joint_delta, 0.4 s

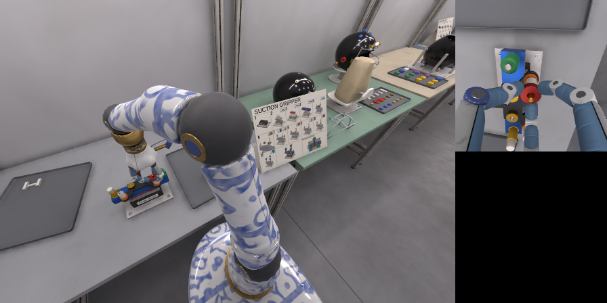R joints -15 14 10 102 -2 64 -128, 446 169 152, 0 0 -100, -90 44 0, 22, tips 0 -19 146, 17 9 145, -16 10 145. Torso joints 513. Base. Head -30 47. Camera 8 111 657, 59 -34 -73, -50 -87 0

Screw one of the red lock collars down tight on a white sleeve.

R451500440502516496994485t500506498i491497496m509493496 B500500500
